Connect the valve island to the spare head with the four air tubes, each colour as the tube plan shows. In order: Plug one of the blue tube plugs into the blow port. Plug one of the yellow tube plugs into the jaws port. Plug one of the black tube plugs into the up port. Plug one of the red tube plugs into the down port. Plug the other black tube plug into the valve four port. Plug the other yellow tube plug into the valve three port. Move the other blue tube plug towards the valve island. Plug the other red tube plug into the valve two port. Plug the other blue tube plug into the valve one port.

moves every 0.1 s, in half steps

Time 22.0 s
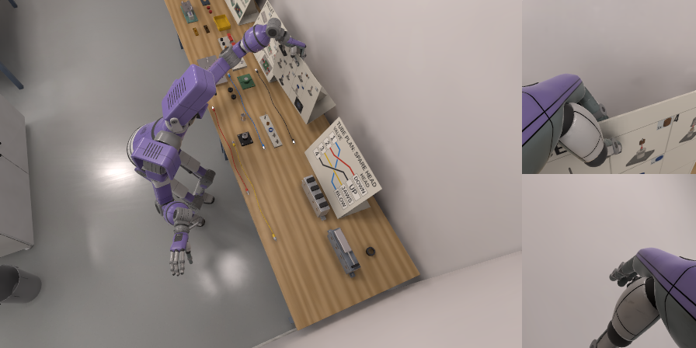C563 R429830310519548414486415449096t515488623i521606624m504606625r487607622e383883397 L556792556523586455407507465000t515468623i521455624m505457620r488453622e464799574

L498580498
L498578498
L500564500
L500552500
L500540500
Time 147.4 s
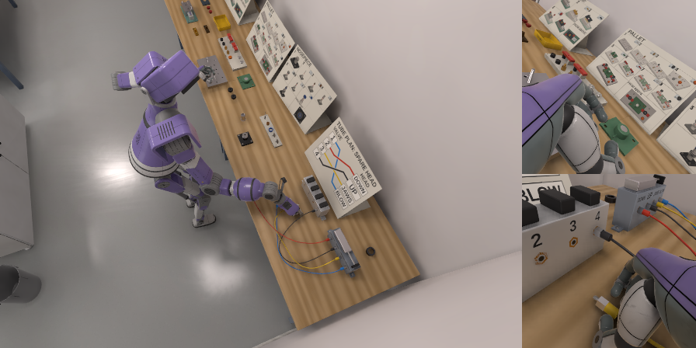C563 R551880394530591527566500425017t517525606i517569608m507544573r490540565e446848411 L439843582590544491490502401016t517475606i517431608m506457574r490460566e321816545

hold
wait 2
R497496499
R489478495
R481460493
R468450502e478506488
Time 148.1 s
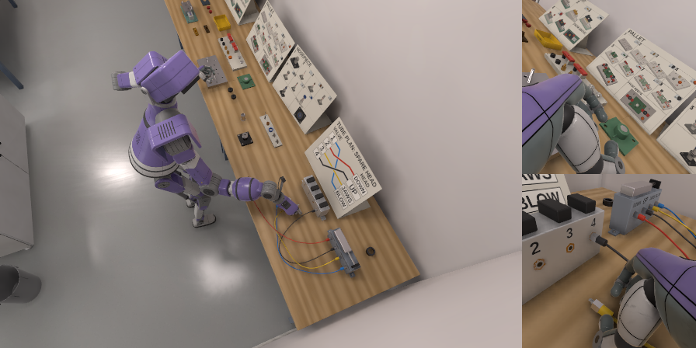C563 R549875393530591527566500425017t517525606i517569608m507544574r490540566e445848411 L439843582590544491490502401016t517475606i517431608m506457574r490460566e321816545

R459454515
R471470514
R488490508
R498500501
hold
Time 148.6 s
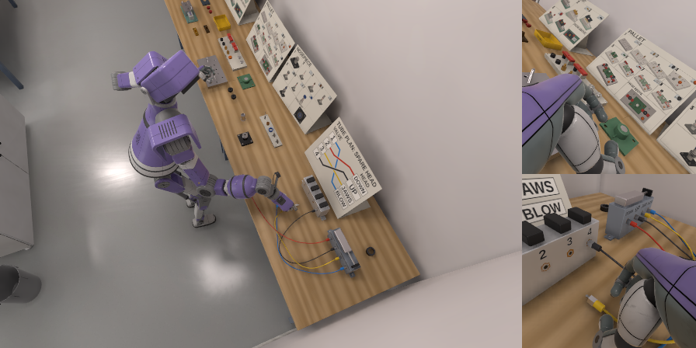C563 R543869396530591527566500425017t517525606i517569608m507544574r490540566e441849410 L439843582590544491490502401016t517475606i517431608m506457574r490460566e321816545

R502500499
R503500498502510499500
R507502496502520499500
R507504496501524497500
R507504496501526497500e506500513
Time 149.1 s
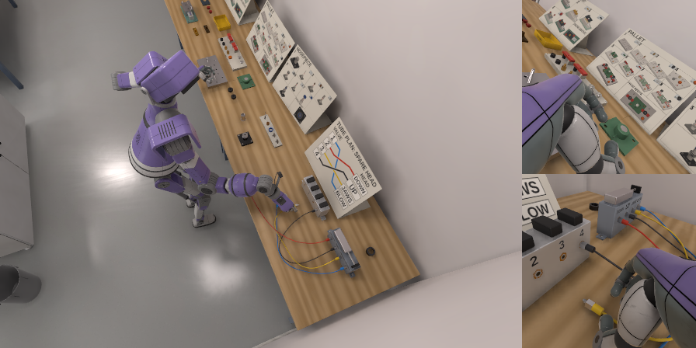C563 R545869395534591524557500418017t517525606i517569608m507544574r490540566e442850414 L439843582590544491490502401016t517475606i517431608m506457574r490460566e321816545

R506504494501526497500e507498500
R507508493502526499500e510498508
R512518497502522499500e513498516
R517528503502516499500e511496509
R518536505e508496502
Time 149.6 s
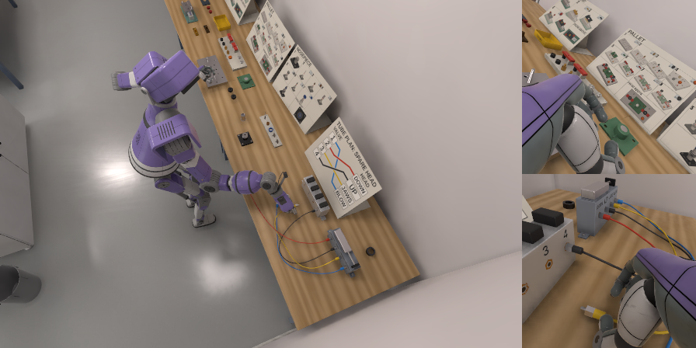C563 R548873394540590517538501408017t517525606i517569608m507544574r490540566e445849416 L439843582590544491490502401016t517475606i517431608m506457574r490460566e321816545

R515534504499504498500t500503500i500497500e506496491
R513532506t500505500i500495500e504498492
R511526505500500500500i501495500
R507514503i501495500
Rt500502500i501495500
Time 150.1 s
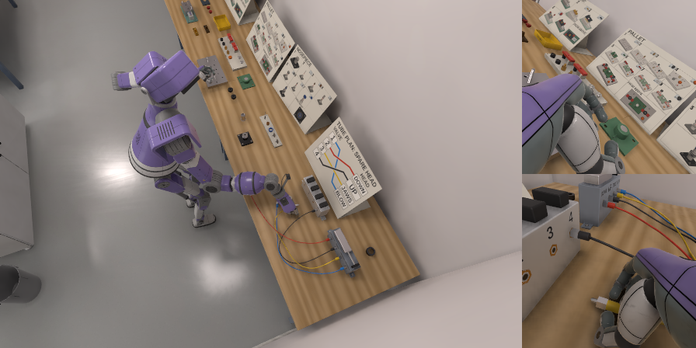C563 R551880395541590516537500407009t518530606i518563608m507544574r490540566e447848415 L439843582590544491490502401016t517475606i517431608m506457574r490460566e321816545

Ri500495500
Rt500502500i500495500
Rt500503500i501495500
Rt500504500i501495500
R500502500i500499500
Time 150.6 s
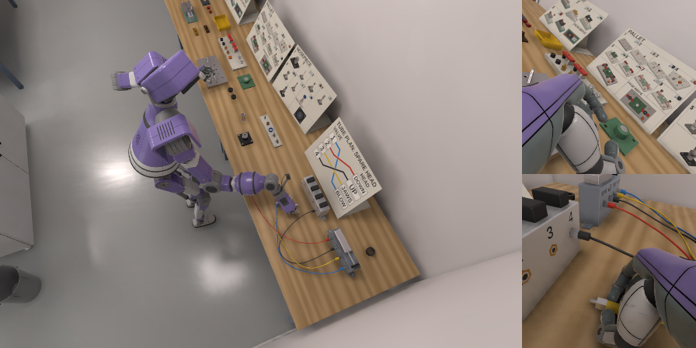C563 R551880395541590516537500407003t518532607i519557608m507544574r490540566e447848415 L439843582590544491490502401016t517475606i517431608m506457574r490460566e321816545

Rt500503498i500497498m500500499r500500499
Rt500507496i501493495m500500497r500500497
Rt501510495i502490494
R500502500t501507496i502492495m500500497r500500497
Rt500506497i501493496m500500497r500500497
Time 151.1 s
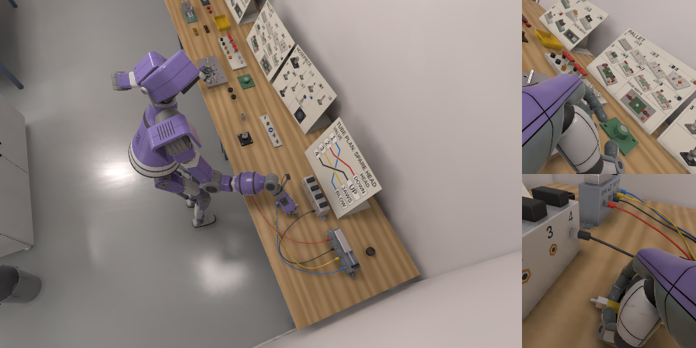C563 R551880395541590516537500407001t518534606i519556607m507544572r490540563e447848415 L439843582590544491490502401016t517475606i517431608m506457574r490460566e321816545

R500496500t500505498i501494497m500500497
R502474499499500498500t500504498m500500497r500500497
R503448498494500499500t500503498i501496498m500500497r500501497
R506438491486500497500t500502498m500500497
R510446486475500495500m500500497r500501497
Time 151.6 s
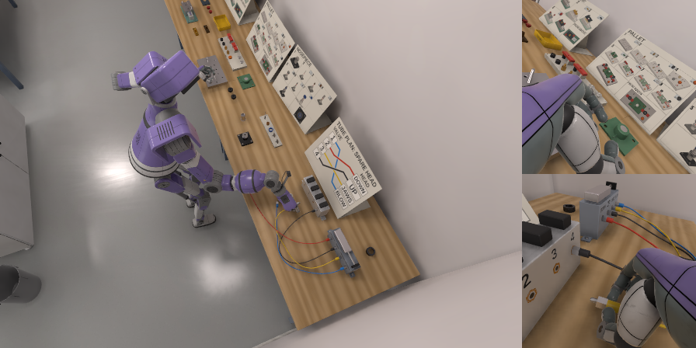C563 R552872394542590512537495407001t518534606i519557608m507544567r490541558e448847414 L439843582590544491490502401016t517475606i517431608m506457574r490460566e321816545

R517472482464500493500m500500497r500501498
R524498482461500492500m500500497
R533510495475500495500m500501498r500501499
R539508508491500497500r500501499
R526504509t500504498i501494497
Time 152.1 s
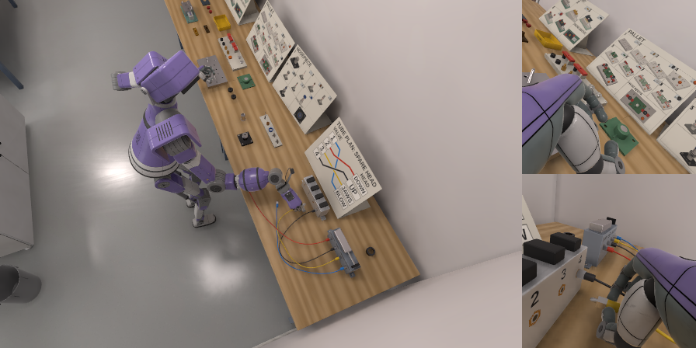C563 R559869391546588490536471411002t518534606i519557608m507545563r490543556e453845415 L439843582590544491490502401016t517475606i517431608m506457574r490460566e321816545

R509502503t500502499i500496498
R501500502
hold
R501500502
R509500503
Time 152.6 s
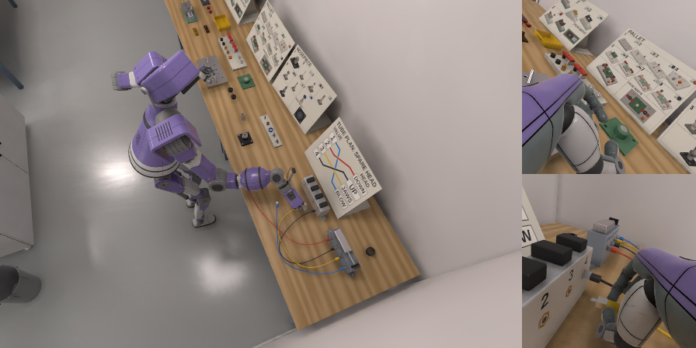C563 R560869391546588490536471411002t518534606i518557608m507545563r490543555e454845416 L439843582590544491490502401016t517475606i517431608m506457574r490460566e321816545

R517500508500502500500
R522500507500504500500
R520500508500504500500
R517500508
R514500507
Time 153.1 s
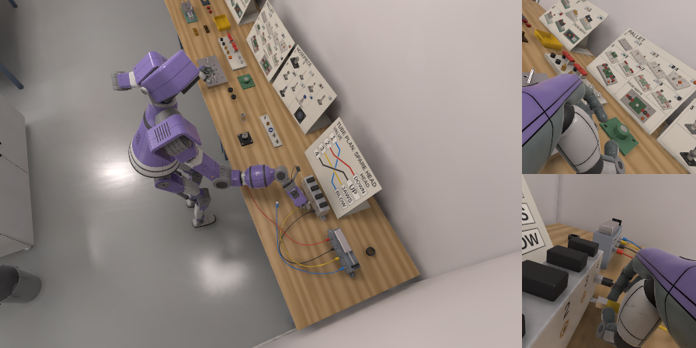C563 R565869393546588489534471410002t518534606i518557608m507545563r490543555e459842418 L439843582590544491490502401016t517475606i517431608m506457574r490460566e321816545

R512500504
R511500505
R511500505
R510500508
R511500509t500503498i501494497
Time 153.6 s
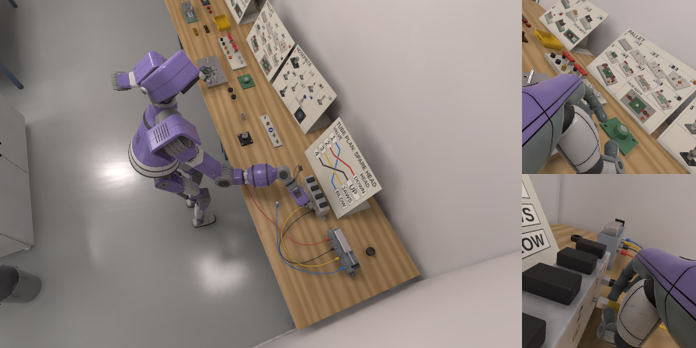C563 R568870394546588489533471410002t517534606i518557608m507545563r490543555e462841419 L439843582590544491490502401016t517475606i517431608m506457574r490460566e321816545

R512500511t501504498
R514500510t502505497i502492496
R513498513t502506497i502491495
R513496513t502507497i502490495
R514496514
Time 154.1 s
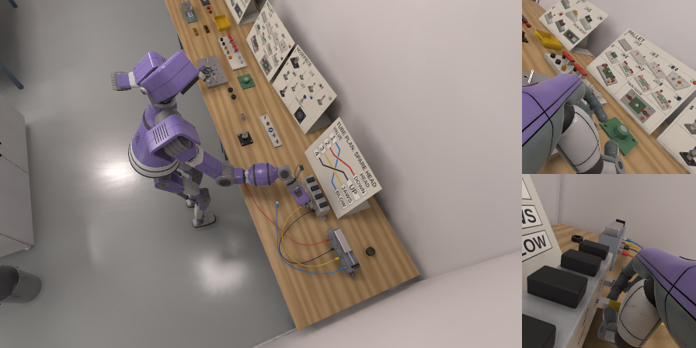C563 R569869395546588489533471410002t517535605i519557608m507545563r490543555e463840420 L439843581590544491490502401016t517475606i517431608m506457574r490460566e321816545

R513496516
R508496512t502507496i502490494
R506498508
R502500503
R500500500
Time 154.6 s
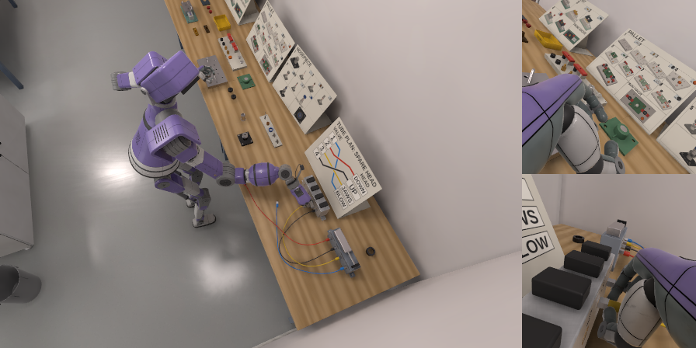C563 R569869395546588489533471410002t517535605i518557608m507545563r490543555e463840420 L439843582590544491490502401016t517475606i517431608m506457574r490460566e321816545

R496500498
R496500498
hold
Rt501506497i502491495
Ri502490494
R499500498t500506498i501492496
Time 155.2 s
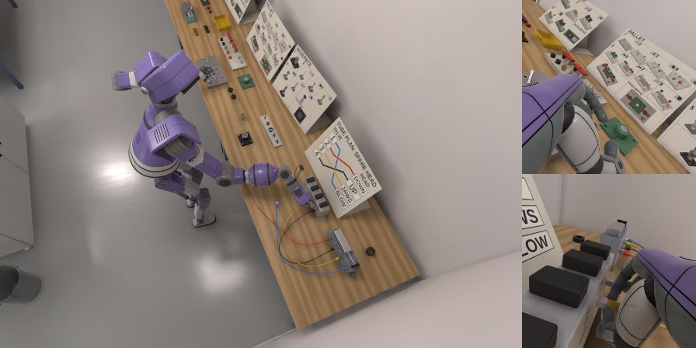C563 R569870395546588489534471410002t519534606i519557608m507545563r490543555e462840420 L439843582590544491490502401016t517475606i517431608m506457574r490460566e321816545

R500500500t500502499i500497499
R503500501t499500500i500501500
Rt500499500i500502500
Rt500498500i500502500
Rt501497501i500502500
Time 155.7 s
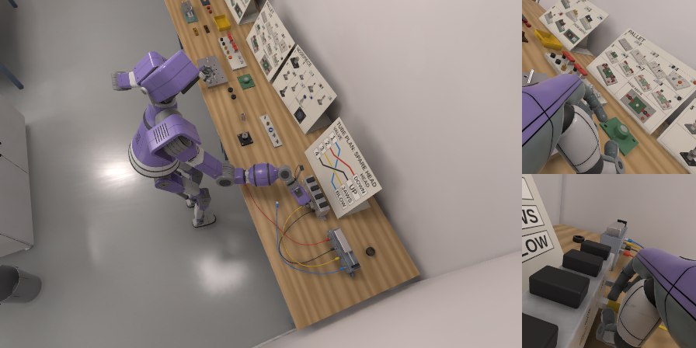C563 R569870395546588489534471410005t518533606i519559608m507545563r490543555e463840420 L439843582590544491490502401016t517475606i517431608m506457574r490460566e321816545

Rt500494501i499507499m500499502r500499502
Rt499491500i498509500m500499505r500499505
R496496501t499494500i499508500m500498507r500498507
R479476502501498502500m500499507r500498507e483510489
R462458501501494502500i500501500m499500506r500499505e468520481
